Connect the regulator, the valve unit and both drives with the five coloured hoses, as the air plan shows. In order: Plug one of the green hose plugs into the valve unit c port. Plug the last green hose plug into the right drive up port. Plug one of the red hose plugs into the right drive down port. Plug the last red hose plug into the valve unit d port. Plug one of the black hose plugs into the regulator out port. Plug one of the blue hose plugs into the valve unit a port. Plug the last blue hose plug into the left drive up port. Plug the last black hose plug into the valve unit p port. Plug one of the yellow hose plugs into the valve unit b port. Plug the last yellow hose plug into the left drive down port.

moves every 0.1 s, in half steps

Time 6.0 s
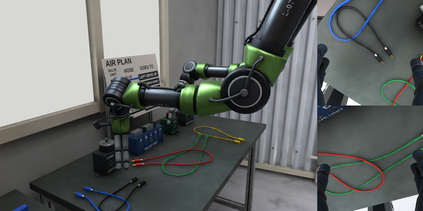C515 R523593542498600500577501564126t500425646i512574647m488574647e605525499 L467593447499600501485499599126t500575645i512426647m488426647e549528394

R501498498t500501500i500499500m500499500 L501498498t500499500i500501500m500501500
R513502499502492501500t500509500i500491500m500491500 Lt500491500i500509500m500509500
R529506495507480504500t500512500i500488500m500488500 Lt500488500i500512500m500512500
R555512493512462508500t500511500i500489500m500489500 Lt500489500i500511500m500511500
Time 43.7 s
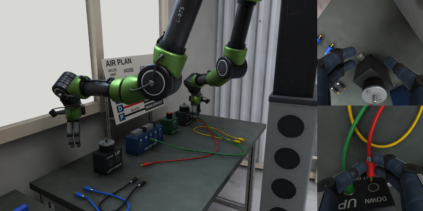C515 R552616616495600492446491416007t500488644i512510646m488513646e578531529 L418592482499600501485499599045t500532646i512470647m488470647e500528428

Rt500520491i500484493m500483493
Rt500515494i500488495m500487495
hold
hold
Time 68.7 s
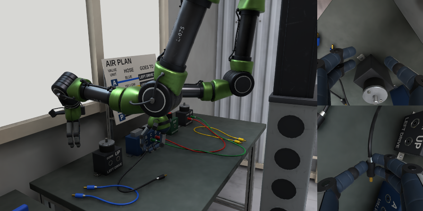C515 R488607494458591494409459511006t500488644i512511646m488513647e579544508 L418592481499600501485499599045t500532646i512470647m488470647e500539428

R575496623538454508500
R575498623538454501500
R575496623538456494500
R575494623536456488500
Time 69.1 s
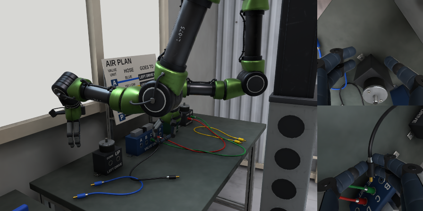C515 R500606516458591501411459478006t500488644i512511646m488513647e593544509 L418592481499600501485499599045t500532646i512470647m488470647e500539428

R575490623534458484500
R576488621532458480500
R576488621530458479500
R576492621526458479500
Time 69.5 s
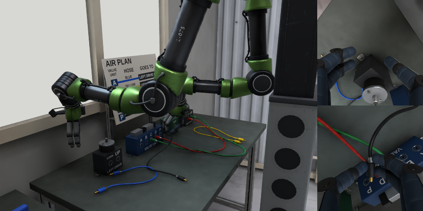C515 R512605537467594507418475449006t500488644i512511646m488513647e600543507 L418592481499600501485499599045t500532646i512470647m488470647e500539428

R578496622523458476500
R576502621518458476500
R576510621516458475500
R576520621511456476500
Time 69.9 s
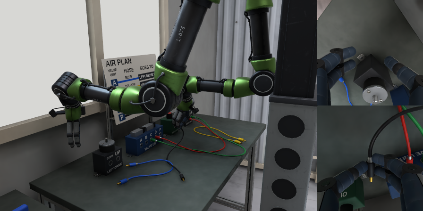C515 R525606558477597509431491428006t500488644i512511646m488513647e602543501 L418592481499600501485499599045t500532646i512470647m488470647e500539428

R573528619506456476500
R555536613496460476500
R531540602489468476500
R501536582482478481500
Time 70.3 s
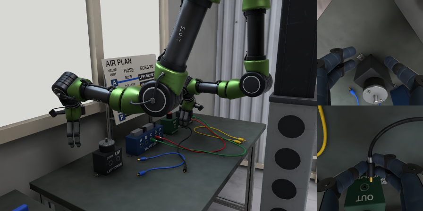C515 R533612577489599501448496414006t500488644i512511646m488513647e595544502 L418592481499600501485499599045t500532646i512470647m488470647e500539428

R482526557477488485500
R479514532482496491500
hold
hold
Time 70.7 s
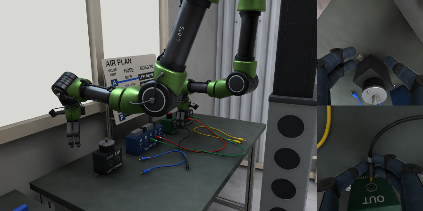C515 R530615582495599491451490414006t500488644i512511646m488513647e584544511 L418592482499600501485499599045t500532646i512470647m488470647e500539428

R501498498
hold
hold
R491498506
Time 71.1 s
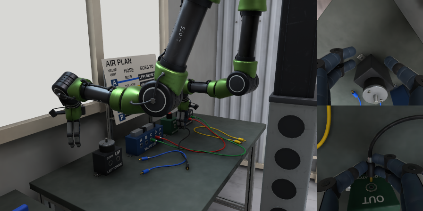C515 R530615582495600492451490413006t500488644i512511646m488513647e584544511 L418592481499600501485499599045t500532646i512470647m488470647e500539428

R485498509499500497500
R483498511
R487500508
R490498508
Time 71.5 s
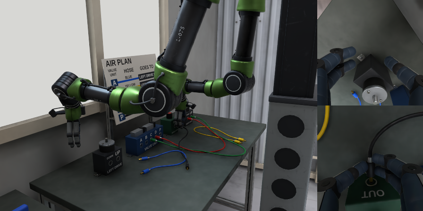C515 R527615584496600491451491414006t500488644i512511646m488513647e582544513 L418592482499600501485499599045t500532646i512470647m488470647e500539428

R491498506
R491498506
R490498505
R488498507
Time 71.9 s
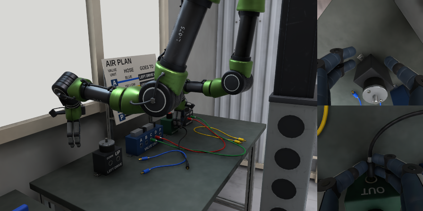C515 R526615585497600491451491414007t500488644i512511646m488513647e580544515 L418592481499600501485499599045t500532646i512470647m488470647e500539428

R487498508
R487498508
hold
hold
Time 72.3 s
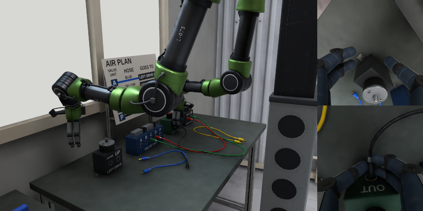C515 R525615585497600491451491414007t500488644i512511646m488513647e579544516 L418592481499600501485499599045t500532646i512470647m488470647e500539428

hold
R487496508
R481494514
R474492519501498503500
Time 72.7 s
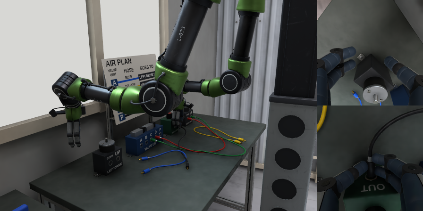C515 R525615586498600490450491414007t500488644i512511646m488513647e578544517 L418592481499600501485499599045t500532646i512470647m488470647e500539428

R469492522
R469492522
R470492521
R470492521
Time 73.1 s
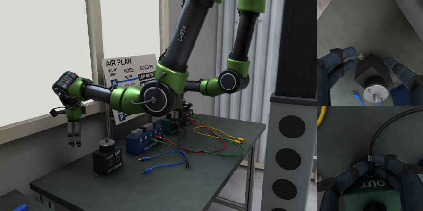C515 R523615587498599490451490413006t500489644i512512646m488513647e577543518 L419592481499600501485499599045t500532646i512470647m488470647e500539428

R471492519
R480494513
R488496507
R496498502
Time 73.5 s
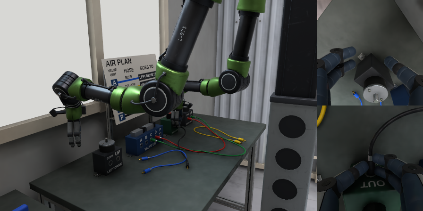C515 R524615587497599490452490413006t500489644i512511646m488513647e577544518 L419592481499600501485499599045t500532646i512470647m488470647e500539428

R501500498
R505502496
R505502496
hold
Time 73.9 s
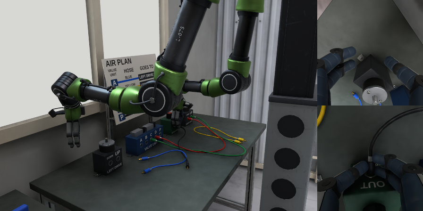C515 R524615586496600491452490413006t500489644i512511646m488513647e578544516 L418592481499600501485499599045t500532646i512470647m488470647e500539428

R503502495
hold
hold
R502500497t500521489
Rt500514493i500488494m500487494
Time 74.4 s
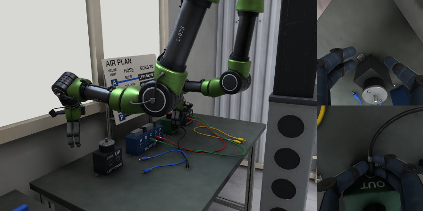C515 R524615586496600491451490413006t500489644i512511646m488513647e579544516 L418592481499600501485499599045t500532646i512470647m488470647e500539428

Rt500501499i500499498m500498498
R502500497t500491501i500508500m500506500
Rt500490502i500509501m500507500
Rt500490502i500509501m500508500
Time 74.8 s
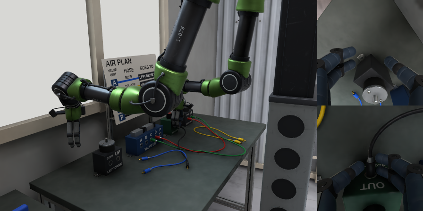C515 R524615586496600491451490413020t500481645i512518646m488518646e579544516 L418592481499600501485499599045t500532646i512470647m488470647e500539428

Rt500496501i500504501m500504500
R502494501i500501500m500501500 L504498498500502500500
R506478499t500501500 L517494497502512504500
R512458496506500502500t500496500i500504500m500504500 L536488492506526509500
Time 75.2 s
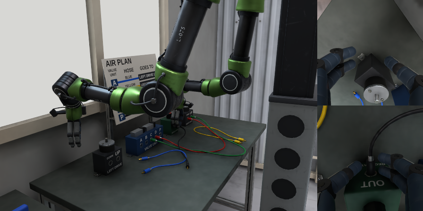C515 R524614586496600491451490413025t500478646i512521647m488520646e579544516 L419592481499600501487499599045t500532646i512470647m488470647e501539427

R529444478525500509500t500490500i500510500m500510500 L561482487509546515500
R544438455543496518500 L583478483512560522500
R545442420549474520500 L599476481511574527500
R534450393544448517500 L609480480512580529500
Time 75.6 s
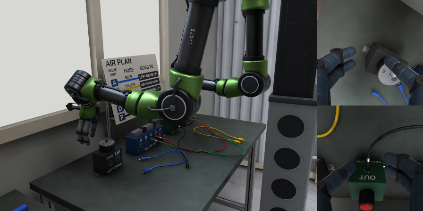C515 R530605580488599510455504411043t500469646i512530647m488529646e594544502 L431589480488599509520494598045t500532646i512470647m488470647e513543422

R517464375531426508500 L610488481506586530500
R503474371522414503500 L610500486502586530500
R496480371517410497500 L605512492496588528500
R493482371515408495500 L602526497491588528500
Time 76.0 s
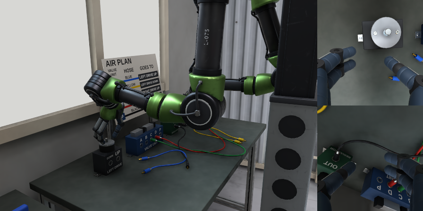C515 R531599559479596518500519402045t500468646i512531647m488530646e619537492 L450588477477595520567500575045t500532646i512470647m488470647e528544415

R494482370515408495500 L598538500488588526500
R494482370514406497500 L595550500487586527500
R495482368512406496500 L590560501486586529500
R495484368509408497500 L586568504488584530500
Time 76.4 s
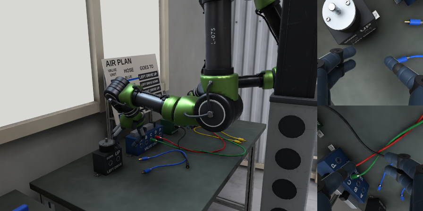C515 R530596537473595513552526418045t500468646i512531647m488530646e637529500 L466596478472593526593519531045t500532646i512470647m488470647e536544410

R494482370509408497500 L580568505488584530500
R493482371508408498500 L576566504488584530500
R494484377507412500500 L567556503481584526500
R495486387506420502500 L561548502475584517500
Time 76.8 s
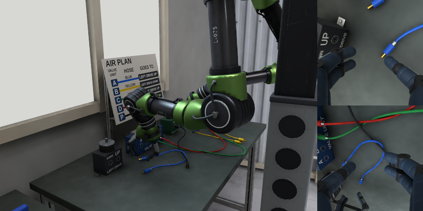C515 R530592515470595504586529458045t500468646i512531647m488530646e644524519 L480607479471590533591537480045t500532646i512470647m488470647e540543403

R496488407503436502500 L550534504468578508500
R497492431503452502500 L541524503468570501500
R498496458502472501500 L529514502472554496500
R500498478500486500500 L519508500479540496500
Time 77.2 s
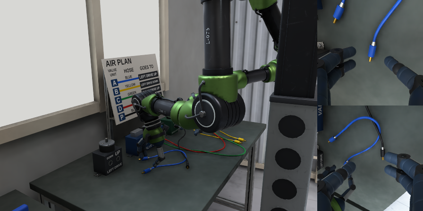C515 R529591502469595497595531489045t500468646i512531647m488530646e642523529 L488613480483595525570530435045t500532646i512470647m488470647e535544406

L512504500486524496500
hold
hold
R501500498
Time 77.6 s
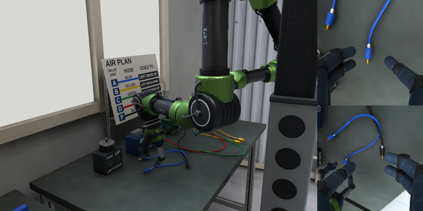C515 R529591501469595496595530490045t500468646i512531647m488530646e642523529 L489613480486596522565526428045t500532646i512470647m488470647e533544409

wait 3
L498500499
R499500497 L498502499
hold
L498500499
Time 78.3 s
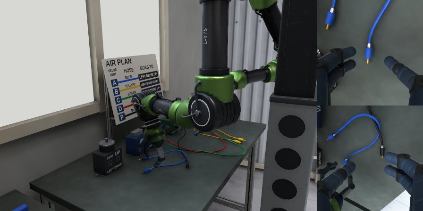C515 R529591501469595496595530490045t500468646i512531647m488530646e642523529 L489613480486596522565526429045t500532646i512470647m488470647e533544409

hold
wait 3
R500502500e499494497 L501502498e500494500
Re498486496 Le499484502
Re495476497 Le498472503
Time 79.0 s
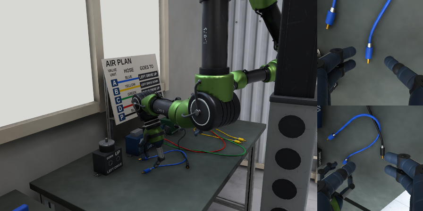C515 R529591501469595496595530490045t500468646i512531647m488530646e642523528 L489614480486596522565526429045t500532646i512470647m488470647e533543409

Re492470497 Le497464505
R499500497e491466496 L500500500e496458507
Re489464498 Le496456507
Re489464498 Le495456508
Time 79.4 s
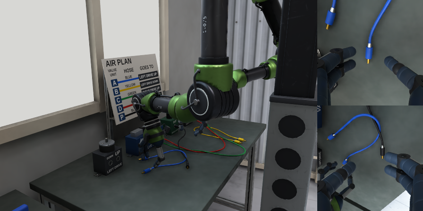C515 R529591501469595496595530490045t500468646i512531647m488530646e640517528 L489614480486596522565526429045t500532646i512470647m488470647e532537410

Re491466496 L501498498e496460507
R501498498e492472497 Le497466505
Re495480497
hold
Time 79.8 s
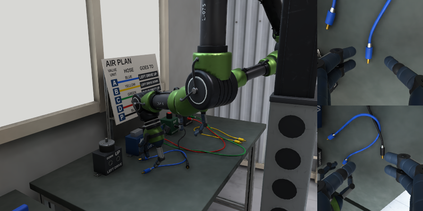C515 R529591501469595496595530490045t500468646i512531647m488530646e639512527 L489613480486596522565526429045t500532646i512470647m488470647e531530411

hold
hold
L495506504493500496500t500496500i500503500m500503500
L492516509483498489500t500495500i500505500m500505500
